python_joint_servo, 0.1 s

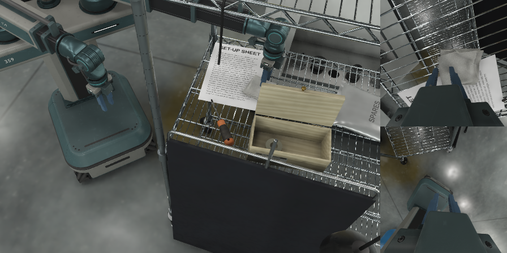R joints -29 18 21 0 -90 0, 431 47 809, -1 1 -100, 50 -87 -1, 24. L joints 39 146 149 0 -90 -9, 591 606 810, 0 0 -100, 50 -86 0, 28. Torso joints 558. Camera 1213 4 1812, -48 22 -85, 44 90 -1
right.servo_j([-0.514, 0.018, 0.021, 0.008, -1.576, -0.006])
right.gripper.move(0.024)
left.servo_j([0.680, 0.146, 0.149, 0.003, -1.570, -0.152])
left.gripper.move(0.028)
torso.move(0.558)

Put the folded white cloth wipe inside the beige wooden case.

right.servo_j([-0.514, 0.019, 0.022, 0.009, -1.577, -0.006])
left.servo_j([0.677, 0.146, 0.149, -0.007, -1.572, -0.150])
left.gripper.move(0.000)
